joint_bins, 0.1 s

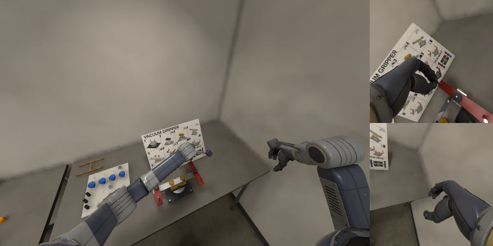R joints 82 51 -54 123 43 -105 27, 393 -391 369, 0 0 -100, 92 -39 0, 44, tips 15 18 124, 24 76 125, 6 76 125, -10 40 66, -22 39 59. L joints -6 46 -53 65 7 -66 48, 584 -77 179, 5 -3 -100, -98 17 -6, 7, tips 15 -36 124, 24 -56 126, 6 -59 125, -10 -43 56, -22 -41 51. Torso joints 779. Base. Camera 120 -8 804, 79 -5 -61, -7 -100 0

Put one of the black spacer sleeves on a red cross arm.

128 128 128 128 128 128 128 117 128 128 128 128 128 128 128 128 128 128 128 128 128 128 128 128 128 128 128 128 128 128 0 128 128 128 128 128 128 128 128 128 128 128 128 128 128 128 128 128 128 128
